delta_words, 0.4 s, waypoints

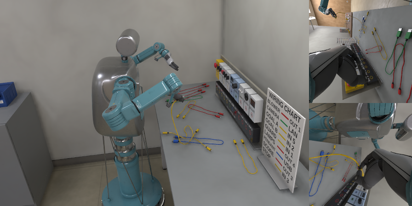R 75 611 1269, 55 74 38, -57 0 82, 1, tips 18 35 106, 18 57 108, 7 45 62. L 114 694 1955, 67 74 5, -8 1 100, 11, tips 17 -28 106, 18 -66 108, 6 -44 75. Base. Camera 921, -4 44 90, 100 9 0

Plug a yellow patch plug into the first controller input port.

R left 19 up 75 near 20 cw 3 close 1t502515492i503486490m500499501 L right 0 open 1t500501500i500500500m500500501 B500500500
